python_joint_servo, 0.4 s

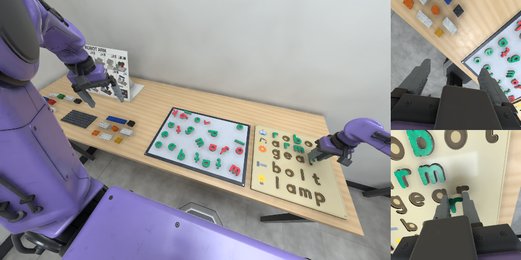R joints 117 62 45 87 -52 -83 40, 529 -425 47, 0 1 -100, 2 -100 -1, 26. L joints 164 -9 -44 109 41 -78 6, 380 459 269, 0 0 -100, 56 -83 0, 94. Torso joints 705. Base. Camera 120 22 604, 56 18 -81, 31 -95 0
right.servo_j([2.035, 1.083, 0.785, 1.514, -0.902, -1.447, 0.693])
right.gripper.move(0.026)
left.servo_j([2.871, -0.154, -0.771, 1.910, 0.709, -1.364, 0.113])
left.gripper.move(0.094)
torso.move(0.705)
base.move(0.000, 0.000, 0.000)

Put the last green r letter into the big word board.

right.servo_j([1.994, 1.072, 0.769, 1.461, -0.910, -1.401, 0.659])
right.gripper.move(0.023)
